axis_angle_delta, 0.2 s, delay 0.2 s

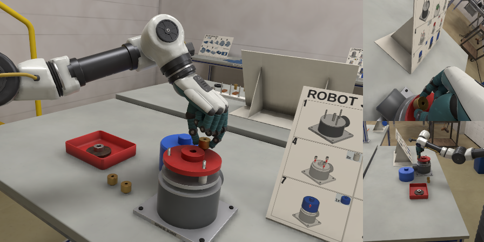R 567 -622 152, 0 1 -100, 24 -97 -1, 8, tips 14 30 124, 16 64 125, 7 44 64, -10 41 57, -21 41 52. Base. Camera 80 -902 387, 77 54 -33, 60 -80 8

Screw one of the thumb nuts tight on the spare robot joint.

position: 0.0 -0.1 0.1; rotation: -0.06 0.01 -1.00 14.4; gripper: 0.0; thumb: 0.4 1.2 -0.3; index: 0.2 -1.2 -0.3; middle: 0.0 0.1 -0.1; ring: -0.1 0.1 -0.1; little: 0.0 0.1 -0.1
base: 0.0 0.0 0.0
